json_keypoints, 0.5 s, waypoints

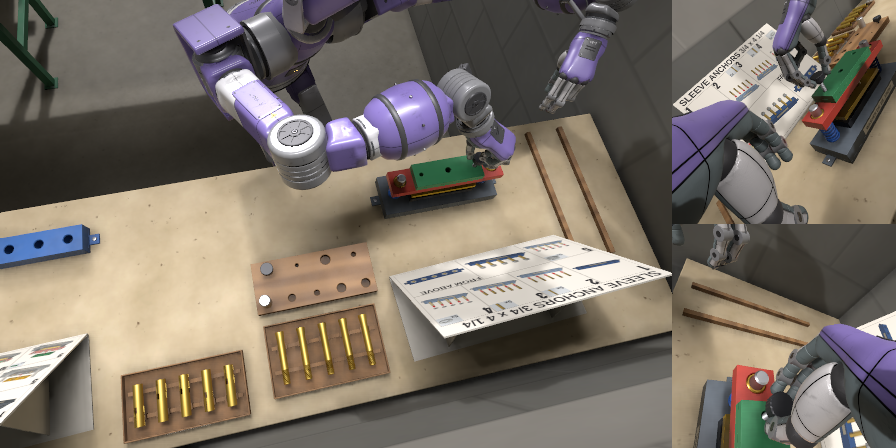R 518 170 158, 0 0 -100, 77 64 0, 21, tips 15 28 124, 24 64 125, 6 64 125, -10 43 56. L 491 391 172, 12 -17 -98, -56 80 -21, 46, tips 15 -16 124, 23 -78 125, 7 -77 126, -10 -40 66. Base. Camera 657 -340 920, -23 21 -95, 56 82 4
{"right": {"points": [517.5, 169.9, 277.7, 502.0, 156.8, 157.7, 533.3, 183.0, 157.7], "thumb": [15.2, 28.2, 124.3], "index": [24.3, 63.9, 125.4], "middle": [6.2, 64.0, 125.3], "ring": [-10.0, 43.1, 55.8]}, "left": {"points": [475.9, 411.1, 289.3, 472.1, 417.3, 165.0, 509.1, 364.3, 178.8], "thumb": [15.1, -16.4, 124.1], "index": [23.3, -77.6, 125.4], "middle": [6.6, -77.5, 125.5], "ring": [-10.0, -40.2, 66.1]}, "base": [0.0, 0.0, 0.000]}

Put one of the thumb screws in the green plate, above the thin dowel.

{"right": {"points": [517.7, 169.9, 273.7, 507.7, 161.7, 153.7, 527.5, 178.0, 153.7], "thumb": [16.2, 39.3, 122.0], "index": [22.8, 58.4, 124.1], "middle": [6.0, 58.6, 123.9], "ring": [-10.0, 43.1, 55.7]}, "left": {"points": [475.4, 411.7, 288.5, 471.5, 417.9, 164.2, 508.6, 364.8, 178.0], "thumb": [15.4, -16.7, 124.1], "index": [23.3, -77.5, 125.4], "middle": [6.6, -76.8, 125.1], "ring": [-9.9, -40.2, 66.2]}, "base": [-0.1, -0.2, 0.000]}
